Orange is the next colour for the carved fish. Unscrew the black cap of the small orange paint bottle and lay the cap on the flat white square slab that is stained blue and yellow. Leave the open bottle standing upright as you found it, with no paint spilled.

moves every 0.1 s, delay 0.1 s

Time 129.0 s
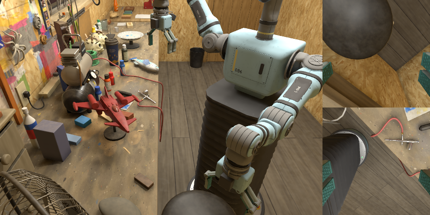C534 R500593503500600500429500570120e533535554 L548650350500600500571500429120e588611391

hold
R500498500 L500498500
R500492500e500493500 L500492500e500492500
R500485500e500485500 L500485500e500485500
R501477500e501478500 L500477500e500478500
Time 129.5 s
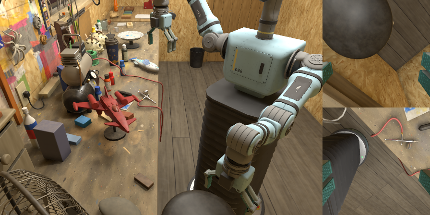C534 R500591503500600500429500570120e533534554 L548648350500600500571500429120e588610391

R501473500e503475498 L501473501e500476500
R501474500e502476499 L501474501e500477500
R500478500e499478500 L500478500e500478500
R500480500e498480501 L500481500e500478500
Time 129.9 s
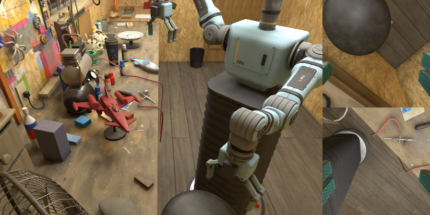C534 R500579503500600500429500570120e534522553 L548636350500600500571500429120e588598391

R499478500e499478500 L500478500e500477500
R500478500e499477500 L500477500e500477500
R500478500e499477500 L500478500e500477500
R501479500e499478501 L501479500e500478500
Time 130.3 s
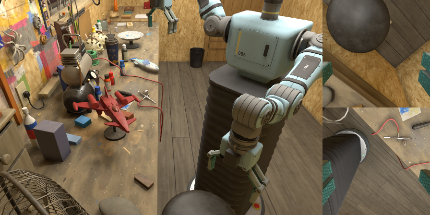C534 R500572503500600500429500570120e534515553 L548628350500600500571500429120e588591390

R501477500e500477500 L500477500e500477500
R500479500e499479501 L500479500e500478500
R500485500e496483503 L500486500e501483501
L500494500
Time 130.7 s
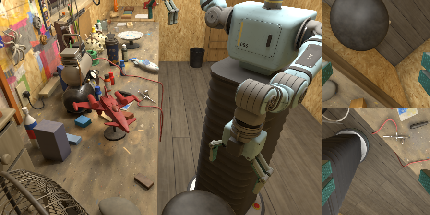C534 R500563503500600500429500570120e534506553 L548619350500600500571500429120e588582391

hold
hold
hold
hold
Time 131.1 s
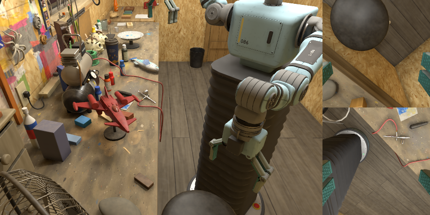C534 R500562503500600500429500570120e533504554 L548619350500600500571500429120e588580391

hold
R495497500499500501500
R482494500495499505500
R462488501490498510500
R440482504486498516500
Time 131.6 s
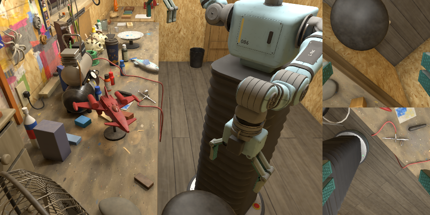C534 R497561503498600497429500570120e532505555 L548619350500600500571500429120e588579391

R420477513484500521500
R405477527483503525500
R397485545484508526500
R396502562488513524500
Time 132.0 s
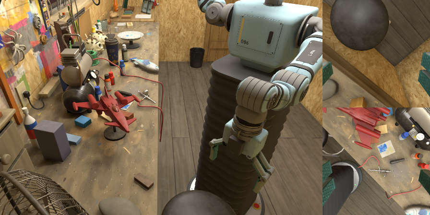C534 R462552511469591472429498570120e520525565 L548619350500600500571500429120e588579391

R401527576493518518500
R414558581499521511500
R434588576505521502500
R457608559510517493500e473564477
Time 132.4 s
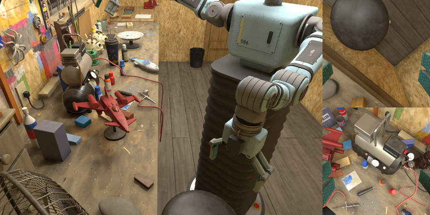C534 R429563539448580470444495583120e511545566 L548619350500600500571500429120e588579391

R479618542513513487500
R499615522514507483500
R513601508514503482500
R519578499512500484500
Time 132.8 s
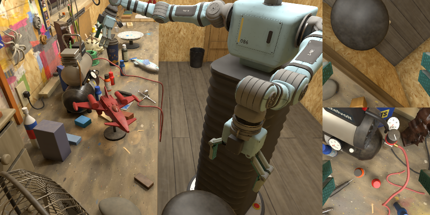C534 R419615557462592487455494589120e500572551 L547619350500600500571500429120e588579391

R518554496509499488500
R512530497505499493500
R506511499
hold
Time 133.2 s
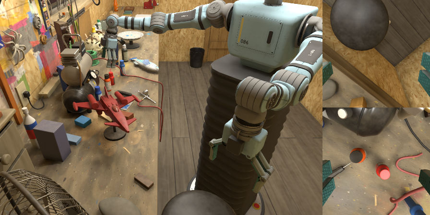C534 R425634556475597495453492588120e498577546 L548619350500600500571500429120e588579391

hold
hold
R501505495498501502460
R502512489495501505460
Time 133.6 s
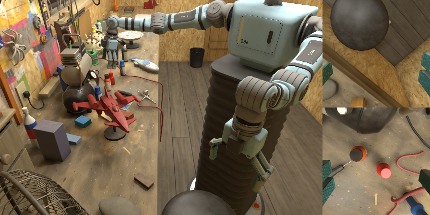C534 R425634556476597496453492588120e498577546 L548619350500600500571500429120e588579391

R504519483492502508460
R505524480489502509460
R504527483489502507460
R501528489492502504479
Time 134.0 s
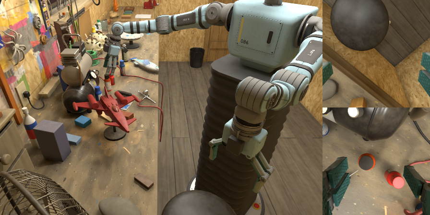C534 R427643549465593487456496590063e507582557 L548619350500600500571500429120e588579391

R497526494496501502500
R496522496498500501500
R496516498
R497511499
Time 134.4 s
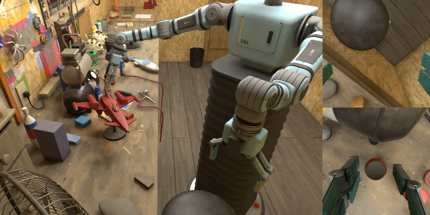C534 R426653546462591482458500591052e506588551 L548619350500600500571500429120e588579391

R499506500
hold
hold
R500499500500500500460
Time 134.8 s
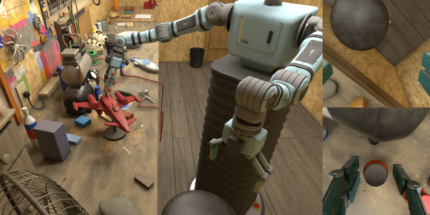C534 R425656546462591482458500591052e505589550 L548619350500600500571500429120e588579391

R500500500500500500460
R500500499500500500460
R500500500500500500465
R500500500
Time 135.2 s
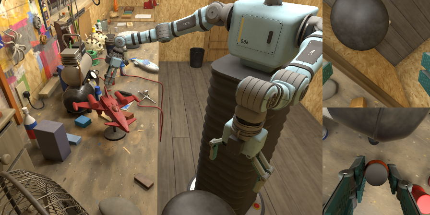C534 R425656546462591482458500591033e505589550 L548619350500600500571500429120e588579391

hold
hold
hold
hold
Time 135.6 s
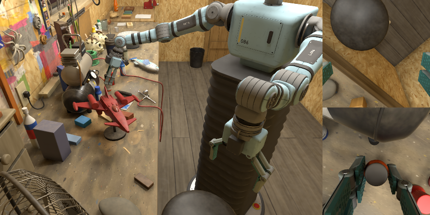C534 R425656546462591482458500591033e505589549 L548619350500600500571500429120e588579391

R501489499 L497501503502496503500
R503479496501498500500 L493502506504491505500
R513472486502492497500 L490503509506487507500
R523471476502487494500 L488503510508485508500
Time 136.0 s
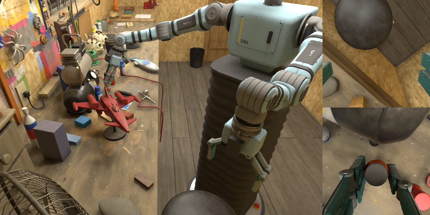C534 R425652546462591483457499590033e506587553 L546619351497600503575504434120e589580391

R530474470502483492500 L488503510509484509500
R532477466502481490500 L487503510509483509500
R532480466501481490500 L488503510509483509500
R531479465500481491500 L487503511510484509493
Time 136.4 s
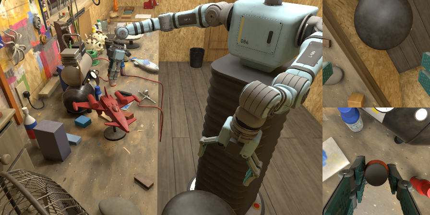C534 R435641534474595481439500579033e508578561 L541620356484598512586520454120e590582390

R531480464499480492500 L487503511511484509500
R530479464498480493500 L488502512512485508491
R529478462497480495500 L489502513512485508500
R529477460496480496500 L489502513512485508496
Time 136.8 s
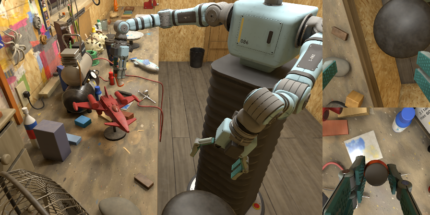C534 R447633520489596476421506561033e507574561 L536622361470593521591534479109e592587390

R527477458495480498500 L489503512513485508500
R524477457494480499500 L489503512513486508496
R523476454493480500500 L489502512514486508500
R521476452492481501500 L489502512514487508496
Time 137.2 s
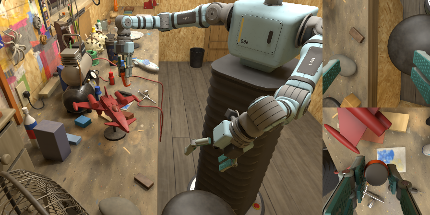C534 R458624503499595470407510536033e505579557 L531623366455585528589545505101e595593392

R520477451491482502500 L489502513514487508500
R519477448489482503500 L489502513515488508496
R518479447488483503500 L490502513516488508500
R516481445488484503500 L490502513517489508496
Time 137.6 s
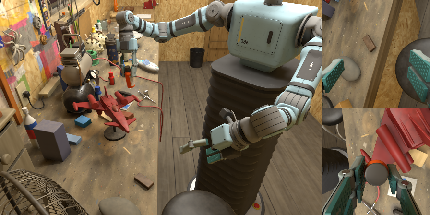C534 R466614483505591460401510510033e501589543 L526623371442574534581550531092e599599394

R515483444488485503500 L490502513517489508500
R514486443488486503500 L490502512517490508496
R514489443488487503500 L490502512517491508500
R513492443488488502500 L490502512517491507496
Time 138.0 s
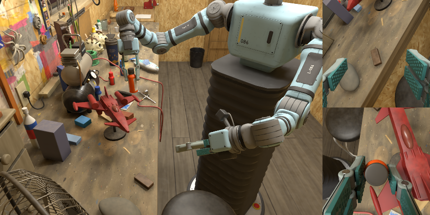C534 R472607460512584448401505486033e499596523 L522624377429558539569547554084e602606397

R513495443489488503500 L490502512518491507500
R514498443490488503500 L490502513518492507496
R516501446493488504500 L491502512518494507500
R518504447496488505500 L491502512519494507496
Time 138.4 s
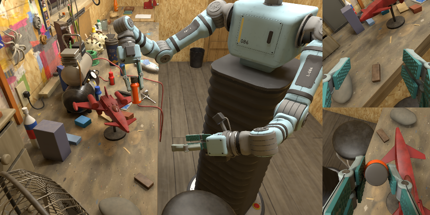C534 R477605436520577439405499468033e502598502 L518625382420541543558537573075e604610401

R521509448500486506500 L491501512519494507500
R523512451504485507500 L491502512519495507500
R524513457507485507500 L491502512518496507500
R523512463509486506500 L491502512518497506500
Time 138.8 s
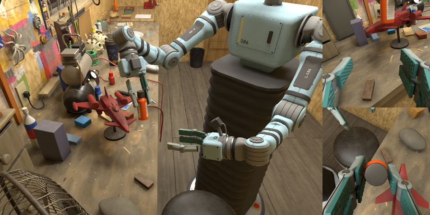C534 R486609413529579446416493446033e510592476 L513626387413519545548518586071e605614405

R519511472509488505500 L493501509514498505500
R515509480507491504500 L495500506510499504500
R511508486506493504500 L498500504505499502500
R508506490505495503500
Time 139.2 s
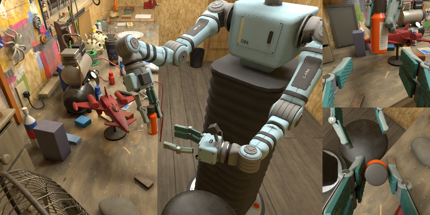C534 R493613402532586459426496433033e514584466 L511626390411506545545505589071e604614407

R504503495503497502500
hold
hold
hold
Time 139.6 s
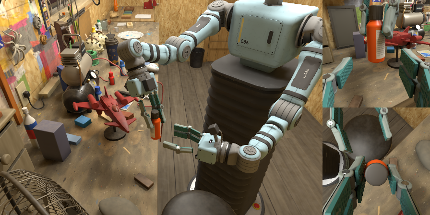C534 R495615399532588465430497429033e516579463 L511626391411505544545504589071e604615407

hold
hold
L493500504500500500495
L484501508500500500492
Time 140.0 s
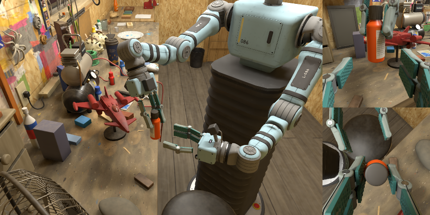C534 R495615399532588465430497429033e516579463 L510626391411505545545505589071e604615407

L477501512
L474501513500500500497
L475501512
L479501510500500499496
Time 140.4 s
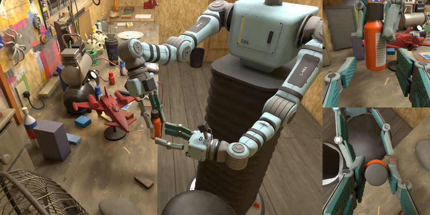C534 R495615399531588465430497429033e516579463 L502627395411505545545504589060e598611408

L484501507
L490501505
L495500503
hold
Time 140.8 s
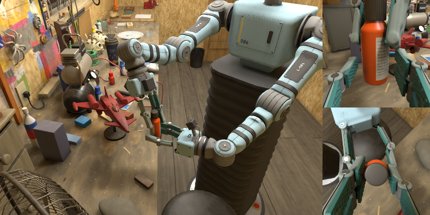C534 R495615399532588465430497429033e516579463 L495627399411505545545504589056e592606408

hold
L500500499500500500460
L500500499500500500460
L500500500500500500460
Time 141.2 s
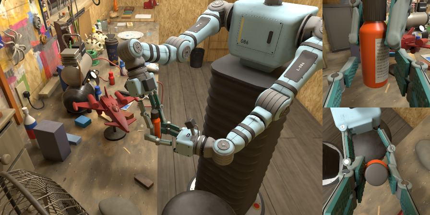C534 R495615399532588465430497429033e516579463 L495627399411505545545504589056e591605408

L501500500500500500460
L501500501500500500466
hold
R500499500500500500519
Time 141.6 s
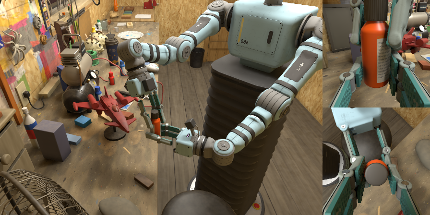C534 R495615399532588465430498429033e516579463 L495627399411505545545504589033e591605408

R500499500
hold
hold
hold
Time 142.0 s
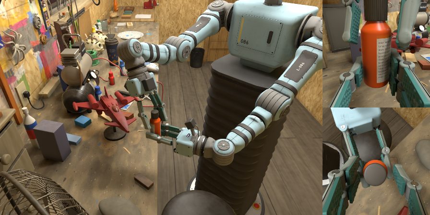C534 R495615399532588465430498429052e516579463 L495627399411505545545504589033e591605408

R501496500504500504500 L500499500
R501493500508500508500
R501490500510500511500
R501489500512501512496
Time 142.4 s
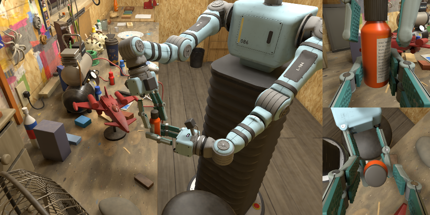C534 R495613399525592472430498429052e518576459 L495627399411505545545504589033e591605408

R502488500512501513500
R502488500512500513495
R501489500511500511500
R500491500509504509500
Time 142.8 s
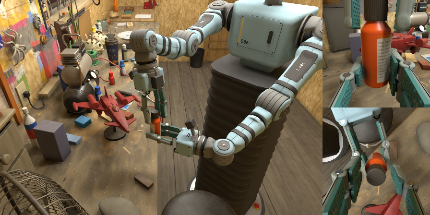C534 R495609399511598485430497429044e522570455 L495627399411505545545504589033e591605408

R500495500506522504500
R501498500503542500500
R500499501502553497500
R500500501501555496500
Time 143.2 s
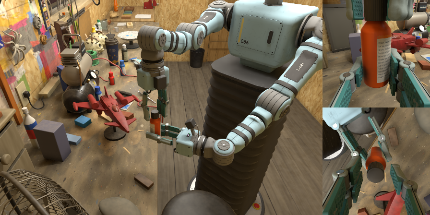C534 R495607399502600494412499452044e525564453 L495627399411505545545504589033e591605408

R500500500501554497500
R500500500501554497500
R500500500502555496500
R500500500501555496500
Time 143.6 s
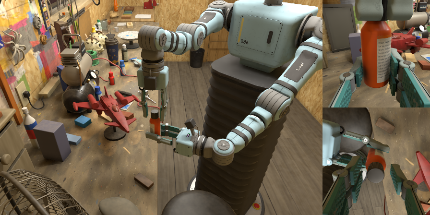C534 R495607399502600494404504528044e525564453 L495627399411505545545504589033e591605408

R500499501501556497500
R501500501501555497500
R501500500502555496500
R501500500501555496500
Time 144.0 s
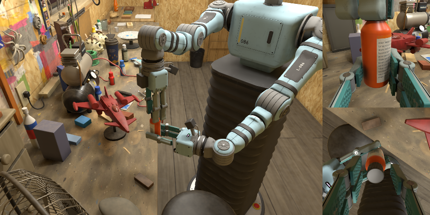C534 R495607399502600494462507592044e525564453 L495627399411505545545504589033e591605408

R500499500501554497500
R500500500501554497500
R500500500501554496500
R500499501501554496500
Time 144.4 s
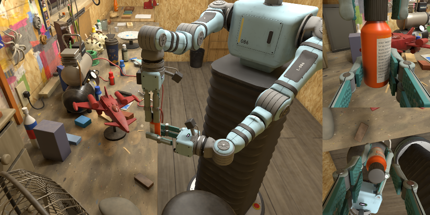C534 R495607399502600494539505592044e525564453 L495627399411505545545504589033e591605408

R500499501501554497500
R500500500502556497500
R501500500502555497500
R500499500501552497500
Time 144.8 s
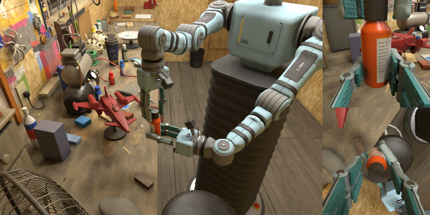C534 R495607399502600494588501547044e525564453 L495627399411505545545504589033e591605408

R500500500500532498500
R500500500500513499500
hold
R500499500500500500460
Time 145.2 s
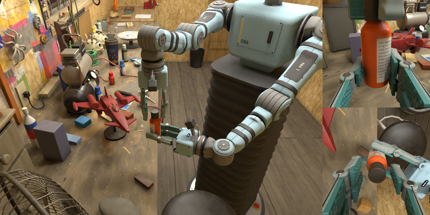C534 R495607399502600494600497499044e525564453 L495627399411505545545504589033e591605408

R500500500500499500460
R500500500500499500460
R501500501500500500465
hold
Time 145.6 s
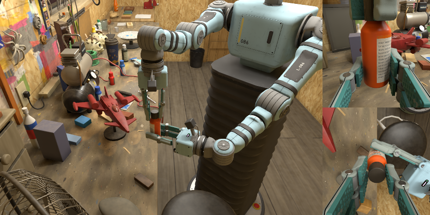C534 R495607399503600494600497500023e525563453 L495627399411506545545504589033e591605408

hold
hold
hold
R500499500499477502500
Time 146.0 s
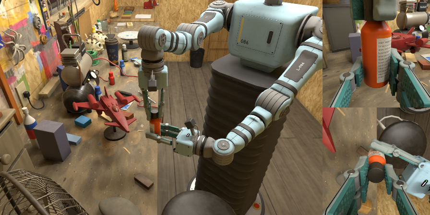C534 R495607399503600494600497500023e525564453 L495627399411505545545504589033e591605408

R500499500499454503500
R500499500499441504500
R500499500499441504500
R500499500498442503500
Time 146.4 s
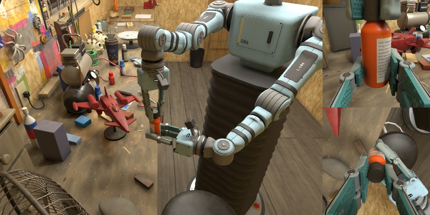C534 R495607399502600494587501549023e525564453 L495627399411505545545504589033e591605408

R500499500498441503500
R500499501498442504500
R500499501498442504500
R500499500499443504500
